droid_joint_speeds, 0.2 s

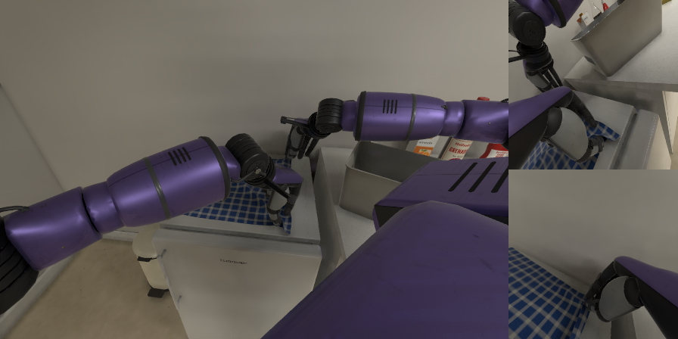R joints -26 93 24 118 43 -63 93, 721 -722 78, 27 7 -96, 70 -70 14, 0, tips 26 78 214, 36 99 219, 7 97 218, -22 95 213, -49 99 191. L joints 86 -21 -89 74 -112 56 -159, 511 -477 25, 0 -1 -100, -23 97 -1, 14, tips 27 -55 216, 27 -114 218, 11 -76 113, -17 -72 101, -38 -72 91. Torso joints 399. Head -38 34. Camera 130 -55 603, 65 -51 -57, -61 -79 1

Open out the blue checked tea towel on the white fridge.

[0.00, 0.00, 0.00, 0.00, 0.00, 0.00, 0.00, 1.00, 0.000, 0.000, 0.000, 0.000, 0.000, 0.000, 0.000, 0.000, 0.000, 0.000, 0.000, 0.000, 0.000, 0.000, 0.000, 0.00, 0.00, 0.00, 0.00, 0.00, 0.00, 0.00, 0.84, -0.006, 0.045, 0.006, -0.006, -0.039, 0.005, 0.000, -0.001, 0.029, 0.002, 0.005, 0.027, 0.001, 0.007, 0.023, 0.000, 0.00, 0.00]
